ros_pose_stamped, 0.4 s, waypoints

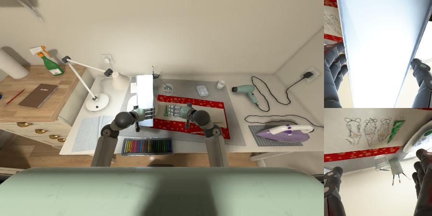R 521 -122 875, 67 26 -70, -17 97 20, 126, tips 0 -73 145, 23 72 147, 0 72 147, -23 72 147. L 500 114 876, 64 -26 -72, 16 97 -20, 112, tips 0 68 145, 23 -61 146, 0 -61 147, -23 -61 146. Base. Head 0 56. Camera 123 0 1482, 56 0 -83, 0 -100 0
right_pose: {position: {x: 0.5214, y: -0.1225, z: 0.8752}, orientation: {x: -0.042, y: 0.920, z: 0.124, w: 0.369}}
right_gripper: {position: 0.1261}
right_thumb: {thumb_x: 0.0000, thumb_y: -0.0735, thumb_z: 0.1450}
right_index: {index_x: 0.0230, index_y: 0.0716, index_z: 0.1470}
right_middle: {middle_x: 0.0000, middle_y: 0.0716, middle_z: 0.1470}
right_ring: {ring_x: -0.0230, ring_y: 0.0716, ring_z: 0.1470}
left_pose: {position: {x: 0.5004, y: 0.1138, z: 0.8765}, orientation: {x: 0.042, y: 0.927, z: -0.123, w: 0.351}}
left_gripper: {position: 0.1122}
left_thumb: {thumb_x: 0.0000, thumb_y: 0.0685, thumb_z: 0.1448}
left_index: {index_x: 0.0230, index_y: -0.0613, index_z: 0.1465}
left_middle: {middle_x: 0.0000, middle_y: -0.0614, middle_z: 0.1467}
left_ring: {ring_x: -0.0230, ring_y: -0.0615, ring_z: 0.1464}
base: {forward: 0.0000, left: 0.0000, turn_left: 0.000}
head: {pan: 0.002, tilt: 0.976}

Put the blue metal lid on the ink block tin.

right_pose: {position: {x: 0.5437, y: -0.1073, z: 0.9122}, orientation: {x: -0.121, y: 0.877, z: 0.334, w: 0.323}}
right_thumb: {thumb_x: 0.0000, thumb_y: -0.0735, thumb_z: 0.1449}
right_index: {index_x: 0.0230, index_y: 0.0715, index_z: 0.1471}
right_middle: {middle_x: 0.0000, middle_y: 0.0724, middle_z: 0.1468}
right_ring: {ring_x: -0.0230, ring_y: 0.0724, ring_z: 0.1468}
left_pose: {position: {x: 0.4880, y: 0.0748, z: 0.8869}, orientation: {x: 0.117, y: 0.879, z: -0.335, w: 0.318}}
left_gripper: {position: 0.0972}
left_thumb: {thumb_x: 0.0000, thumb_y: 0.0523, thumb_z: 0.1480}
left_index: {index_x: 0.0230, index_y: -0.0535, index_z: 0.1477}
left_middle: {middle_x: 0.0000, middle_y: -0.0535, middle_z: 0.1478}
left_ring: {ring_x: -0.0230, ring_y: -0.0541, ring_z: 0.1475}
base: {forward: -0.0001, left: 0.0000, turn_left: 0.000}
